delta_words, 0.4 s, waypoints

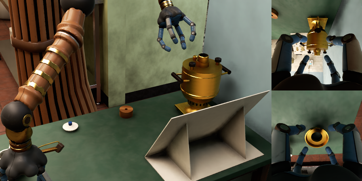R -309 848 867, 0 100 1, -35 1 -94, 110, tips 0 -64 179, 65 0 179, 0 65 178, -65 0 179. L 217 639 1616, 30 68 -67, 44 52 73, 95, tips 0 57 179, 57 0 178, 0 -57 179, -57 0 179. Base. Camera 908, 1 48 88, 100 -3 0

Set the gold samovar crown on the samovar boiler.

R left 1 down 17 tipaway 0 close 4t500501500i498500500m500498500r502500500 L right 0 ccw 1 close 1t500500500i500500500m500499500r500500500 B500500500
